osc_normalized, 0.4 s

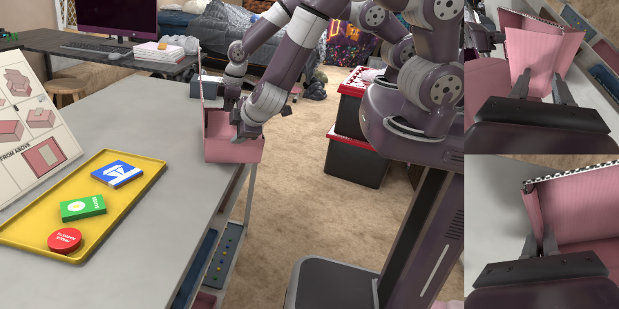R 562 -59 842, 8 3 -100, -38 93 0, 13. L 473 156 903, 42 -59 -69, -27 65 -72, 44. Base. Camera 287 979 1283, 20 -86 -47, -96 -27 10

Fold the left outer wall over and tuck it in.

[0.000, 0.000, 0.000, 0.000, 0.000, 0.000, 1.00, 0.026, -0.045, -0.048, 0.105, 0.105, -0.067, 0.06, 0.000, 0.000, 0.000]
